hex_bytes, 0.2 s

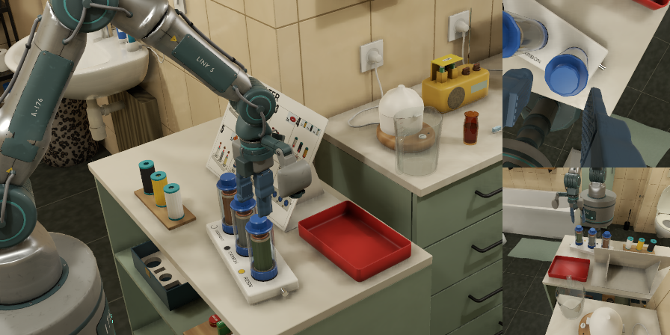R -58 837 1273, 0 100 0, 60 0 -80, 54. Base. Camera 1838, -5 50 86, 100 10 0

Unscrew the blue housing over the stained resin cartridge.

80A7EE838800800800666800800800
